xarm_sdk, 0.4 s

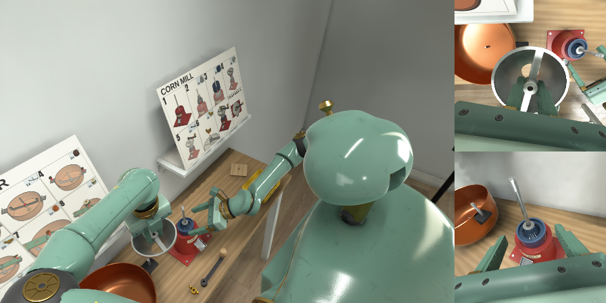R 478 -1 144, 66 56 -50, 65 -76 0, 84. L 452 162 282, 1 0 -100, -14 -99 0, 22. Base. Camera 32 344 954, 49 -57 -66, -76 -65 0
right.set_servo_cartesian([477.7, -1.4, 144.3, -179.6, -59.9, 39.8])
right.set_gripper_position(646)
left.set_servo_cartesian([452.0, 161.6, 282.3, -180.0, -0.4, -8.2])
left.set_gripper_position(172)
base.move(0.0, 0.0, 0.0)

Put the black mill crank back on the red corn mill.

right.set_servo_cartesian([456.1, -40.7, 170.0, -179.6, -60.9, 41.9])
right.set_gripper_position(708)
left.set_servo_cartesian([456.7, 147.6, 289.2, -180.0, -0.3, -15.5])
left.set_gripper_position(0)
base.move(-0.1, 0.1, 0.0)
